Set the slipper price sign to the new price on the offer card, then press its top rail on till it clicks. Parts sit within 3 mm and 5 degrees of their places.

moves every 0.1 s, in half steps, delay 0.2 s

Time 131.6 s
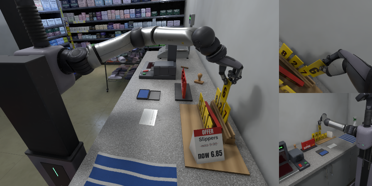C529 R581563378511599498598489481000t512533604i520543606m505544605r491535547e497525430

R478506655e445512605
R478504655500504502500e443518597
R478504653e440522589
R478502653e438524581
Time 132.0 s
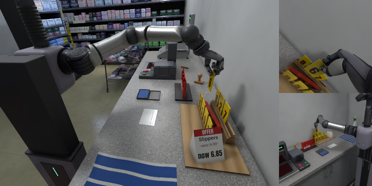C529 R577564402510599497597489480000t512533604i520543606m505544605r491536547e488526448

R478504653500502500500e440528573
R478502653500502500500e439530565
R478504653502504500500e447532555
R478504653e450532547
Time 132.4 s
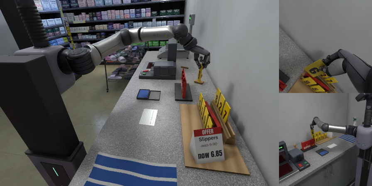C529 R574564426510599497597489478000t512533604i520543606m505544605r491536547e478530460

R480504653e456532538
R479502651500502500500i494479489r500501500e460534532
R479502645500502500500e471528523
R482502623e477524517
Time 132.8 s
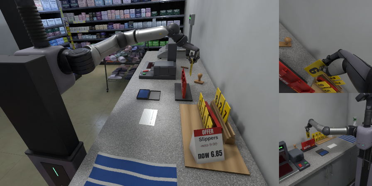C529 R570565450510599498597490477000t512533604i520543606m505544605r491536547e470536467

R485502595500502500500
R489498559
hold
hold
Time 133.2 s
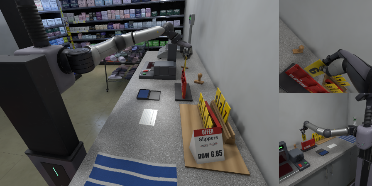C529 R568566467510599497596490476000t512533604i520543606m505544605r491537547e467539469

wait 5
R498496496
hold
hold
hold
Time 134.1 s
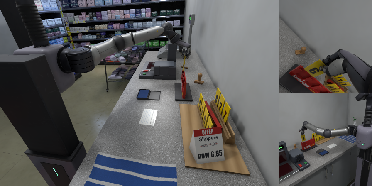C529 R568565469510599497596490476000t512533604i520543606m505544605r491537547e467539470

Rt506534479i493478488m499484490
hold
hold
R498510498504502498500
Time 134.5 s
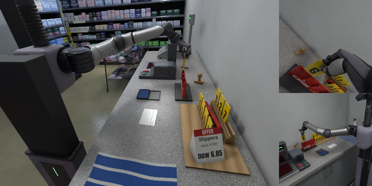C529 R568565468510599497596490476000t512533604i520543606m505544605r491537547e467539470

R500524496506502494500
R498532496506500494500
R498534498504500496500
R498534500
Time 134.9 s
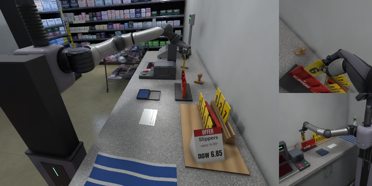C529 R568568468512599499596488475000t512533604i520542606m505544605r491537547e466540470

R498540500
R498552498
R498566498e498538500
R498568498e498542498
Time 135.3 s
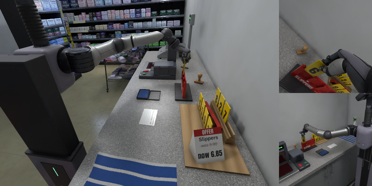C529 R568575468512599500596488475000t512533604i520542606m505544605r491537547e465543471

R498562498
R498542498
R496522498
hold
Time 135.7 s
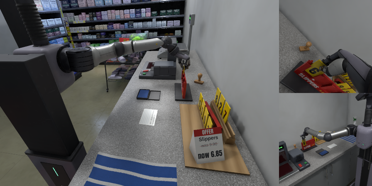C529 R568585468512599500596488474000t512533604i520543606m505544605r491537547e465548470

hold
hold
hold
R498498500t503519492i496489495m499492496
R498500500t500499500i500499500m500499500
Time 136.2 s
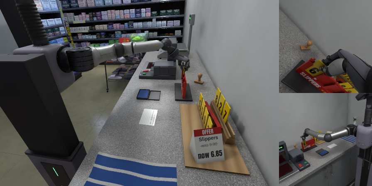C529 R568586468512599500596488474000t512533604i520542606m505544605r491537547e465549470

Rt500498500i501501500m500501500
R498500498t500498500i502502500m500503500
Rt500498500i500504500m500504500
R498494498t500493500i500511500m500508500r500499502
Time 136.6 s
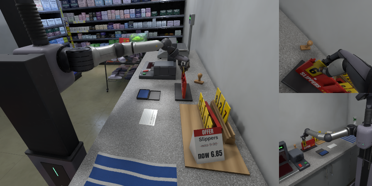C529 R568586468512599500596488475002t512530604i520544606m505546605r491537547e465549470

R500474494t501486500i500516500m500515500r500499504
R501450486t501489500i500514499m500512500r500499504
R510434461500498500500r500499505
R521432433t500498500r500499504e529462485
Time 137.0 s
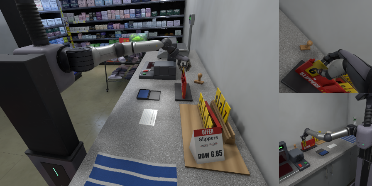C529 R568584468512599500596488475027t513519604i520559606m505559605r491535550e465547470

R531450400498496500500i500501500r500499504e547466474
R540472378e558472463
R543494364498496502500e562476455
R545506360498496502500e567484447
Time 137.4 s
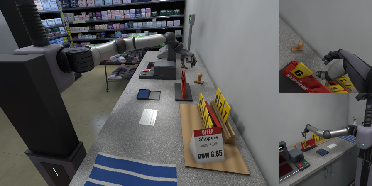C529 R573575455512599500596488476032t513517604i520562605m505561605r491534555e471542467

R545512358e571488438
R545516358498496500500e573488430
R547516358498496500500e574494420
R545516358498496500500e572494412
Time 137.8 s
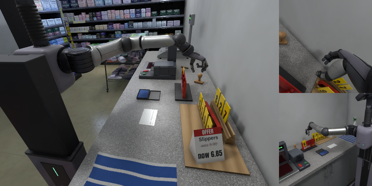C529 R581577433511599499597489478032t513517604i520562605m505561605r491534556e482539459

R545516362498496500500e569498404
R542516368498496500500e563500401
R535518390e552510411
R524522419500496500500
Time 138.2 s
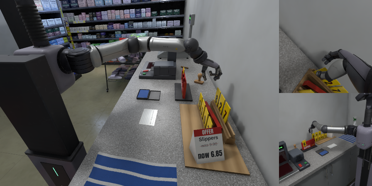C529 R589580412510599498598490481032t513517604i520562605m505561605r491534556e493538445

R514516453
R505510478
hold
hold
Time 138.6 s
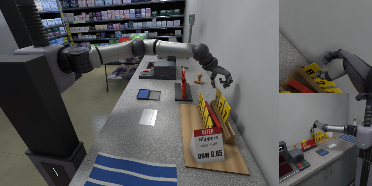C529 R592583401510599498598490482032t513517604i520562605m505561605r491534556e497539436

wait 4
R496498502
hold
hold
hold
R498524500t500504500i500496500m500496500
R498546500500502500500t500505500m500495500
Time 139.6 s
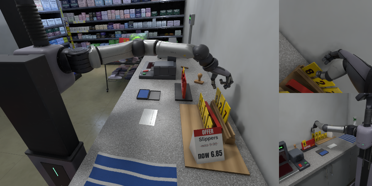C529 R592583401510599498598490482032t513517604i520562605m505561605r491534556e497539436

R498546500t500505500i500495500m500495500
R498530500t500504500i500495500m500495500
Rt500504500i500495500m500495500
Rt500504500i500495500m500495500
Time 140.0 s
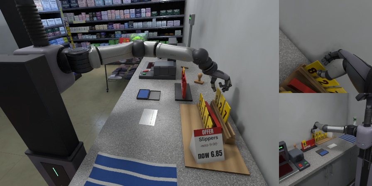C529 R593589401510599498598490482022t513522604i520557605m505556605r491534556e498542436

R496498500t500504500i500495500m500495500
Rt500504500i500495500m500495500
Rt500504500i500495500m500495500
Rt499504500i500495500m500495500
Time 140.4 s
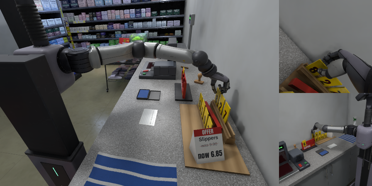C529 R592590401510599498598490481011t513527604i520551605m505550605r491534556e498542436

Rt499504500i499495500m500495500
Rt500505500i499495500m500496500
R498496500t500501499i500498499m500499499
R498490500t502515494i498494497m500493496r500500499
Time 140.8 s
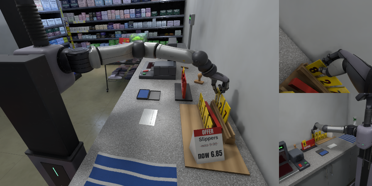C529 R592590401510599498598490481002t512530605i520545606m505545606r491534556e497542436

R498472502t504528485i497488493m499487491r500500497
R494452508t505535479i496483491m498483489
R478442537m498483489e480484539
R461440570498502500500r500500498
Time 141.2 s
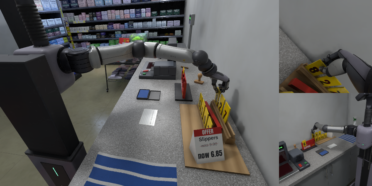C529 R593588401510599498598490481000t513533604i520544605m505544605r491534554e497540436

R447446601498504500500r500500498
R440452619498506500500r500500498
R434456625500506500500e425492598
R434456627t505532481r500500498e420496590
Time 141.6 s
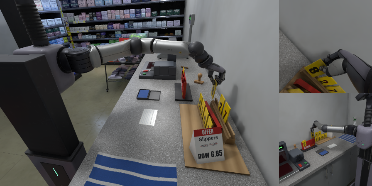C529 R587579412510599498597489480000t513534603i519544605m505544605r492534551e490538449

R432456625500504500500e418500582
R434456625500504500500e419504572
R434458625500506500500r500501498
R438460619
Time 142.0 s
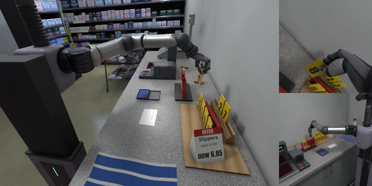C529 R577573431511599497597489478000t513534603i519544605m505544605r492534549e477537462

R447468601500504502500
R458474578500504502500
R472484547r500501499
hold
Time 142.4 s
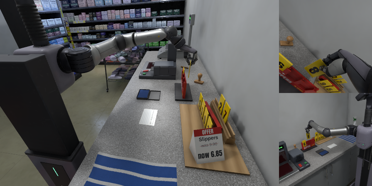C529 R568567449510599497596489475000t513534603i519544605m505544605r492535548e467537469

hold
hold
hold
R496508500500486496500e496502502
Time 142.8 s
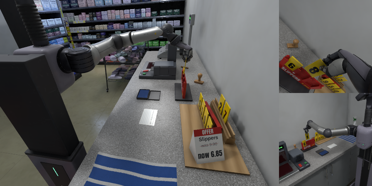C529 R565566454510599497596490474000t513534603i519544605m505544605r491536547e465537470

R494520500502474492500e488506507
R494528498502474492500e488508507
R494530498e494508504
R496534498
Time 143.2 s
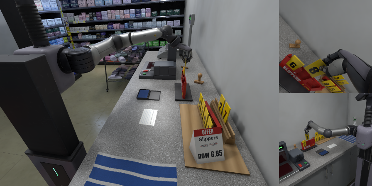C529 R565568454513599498598487484000t513534603i519544605m505544605r491536547e464538471

R498540498
R498552500
R498564500t504531481
R498568498
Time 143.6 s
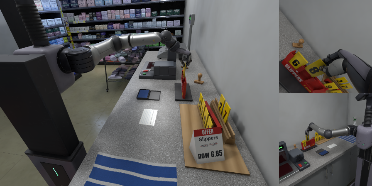C529 R565575454514599499598486487000t513534603i519544605m505544605r491536547e463540472

R498562498
R498542498e498526500
Re498520500
R496508500
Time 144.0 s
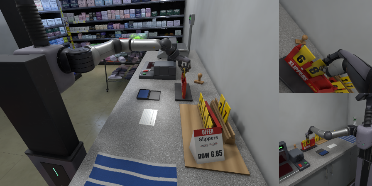C529 R565585454514599499598486486000t513534603i519544605m505544605r491536547e463544472

hold
hold
hold
R498500498t502524488i498487494m499486492
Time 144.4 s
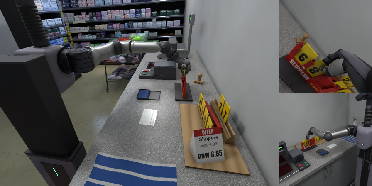C529 R565586454514599499598486486000t513534603i519544605m505544605r491536547e463545472

Rt500509497i499495498m500495498
Rt500499500i499501500m500501500
Rt500498500i499502500m500502500
Rt500498500i500503500m500503500
R498494498t500497500i500504500m500504500
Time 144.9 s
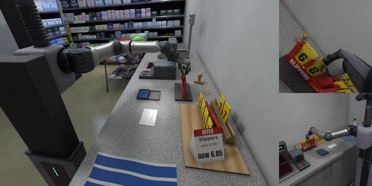C529 R565586454514599499598486486001t513532604i519546605m505545605r491536547e463545472

R498476496t500488500i500512500m500513500r500499504
R497456488t500487500i500513500m500514500
R500440464r500500505
R503438434r500499505e523464487
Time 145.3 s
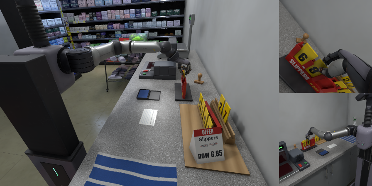C529 R565585454514599499598486487017t513524604i519554605m505554605r492535549e463544472

R505460402500502502500t500498501e539476478
R508486379r500499503e547484472
R509510367500504502500e558490463
R509524363e560496459
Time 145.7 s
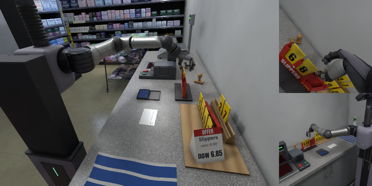C529 R566577444513599499598487486031t513517604i519561605m505561605r492534554e468539469

R507530361498504502500e564502453
R507532361e565506447
R507534361498504502500e569510439
R507534363e569514433
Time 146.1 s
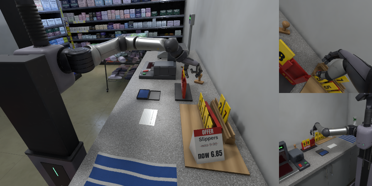C529 R568580422512599498598488484032t512517605i519561605m505561605r492534555e477539462

R507532365500502502500e566512427
R506532374500502502500e562512425
R505530396e549514436
R502530426500502500500e536514450
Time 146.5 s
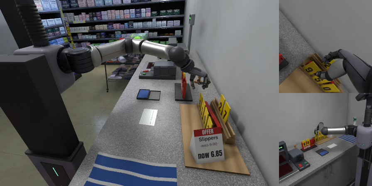C529 R570586401511599498598489483032t512517605i519561605m505561605r492534555e488541452

R500522458e520512469
Re511504481
hold
hold
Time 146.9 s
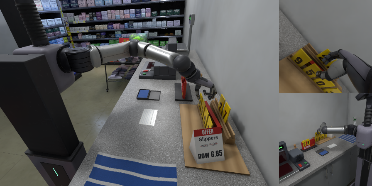C529 R571591389510599498598490482032t512517605i519561605m505561605r492534555e492542446

R498498498
hold
R498504500t500506500i500496500m500496500
R498524502m500495500
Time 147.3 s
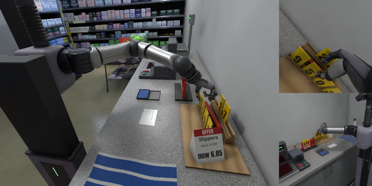C529 R571591389510599498598489482032t512517605i519561605m505561605r492534555e493542445

R498546502t500506500i500496500m500495500
R498544500t500506500i500496500m500495500
Rt500505500i500496500m500495500
R498512500t500506500i500496500m500495500
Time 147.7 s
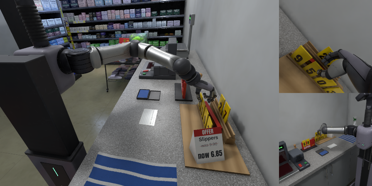C529 R571595389510599498598489482021t513523605i519557605m505556605r492534555e493544445

Rt500506500i500496500m500495500
Rt500506500i500496500m500495500
Rt500506500i500495500m500495500
Rt500506500i500495500m500494500
